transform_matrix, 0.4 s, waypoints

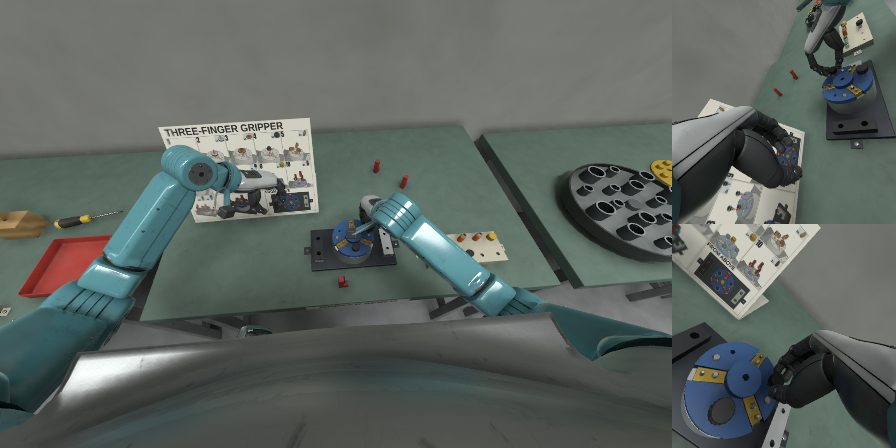R 428 -121 103, 0 0 -100, 100 3 0, 15, tips 14 31 124, 23 63 125, 6 60 124. L 466 138 172, 0 0 -100, -64 76 0, 30, tips 15 -24 124, 24 -70 125, 6 -69 125. Base. Camera 96 -6 651, 53 -4 -85, -8 -100 0
right matrix: -0.030 1.000 0.000 0.428 1.000 0.030 -0.001 -0.121 -0.001 0.000 -1.000 0.103; gripper: 0.015; thumb: 0.014 0.031 0.124; index: 0.023 0.063 0.125; middle: 0.006 0.060 0.124
left matrix: -0.764 -0.645 0.003 0.466 -0.645 0.764 -0.003 0.138 0.000 -0.004 -1.000 0.172; gripper: 0.030; thumb: 0.015 -0.024 0.124; index: 0.024 -0.070 0.125; middle: 0.006 -0.069 0.125
base: 0.000 0.000 0.000

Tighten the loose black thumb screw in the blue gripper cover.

right matrix: 0.175 0.985 -0.001 0.428 0.985 -0.175 -0.008 -0.119 -0.008 0.000 -1.000 0.101; gripper: 0.022; thumb: 0.014 0.028 0.124; index: 0.024 0.066 0.125; middle: 0.006 0.064 0.124
left matrix: -0.764 -0.645 0.003 0.466 -0.645 0.764 -0.003 0.139 0.000 -0.004 -1.000 0.171; middle: 0.006 -0.070 0.125
